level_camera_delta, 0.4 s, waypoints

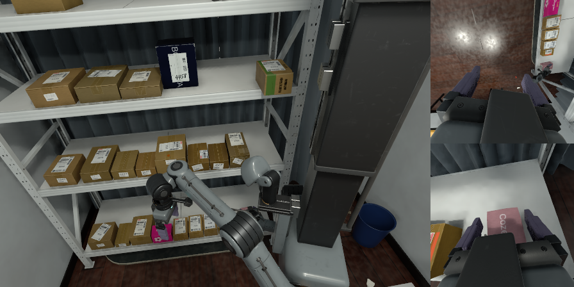R 171 1522 1163, -16 59 79, 98 1 20, 94. L -212 782 540, 0 100 0, 23 0 97, 94. Base. Camera 1813, -3 60 80, 100 5 0

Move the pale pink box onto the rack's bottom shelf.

R513458438500500500500 L500500500 B500500500
